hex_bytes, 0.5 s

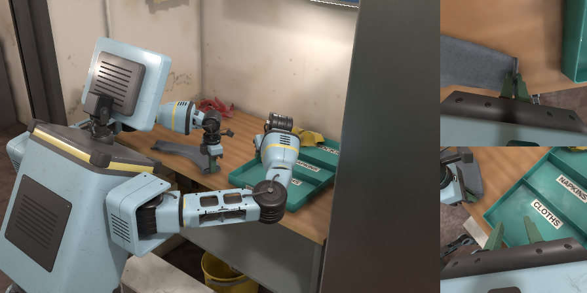R 160 830 1485, -16 83 54, 96 1 27, 43. L -30 952 1590, 0 100 1, 36 1 -93, 7. Base. Camera 969, 0 47 88, 100 0 0

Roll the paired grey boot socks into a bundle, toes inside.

8008008008008008009B58007666F853E808803EF0800800800
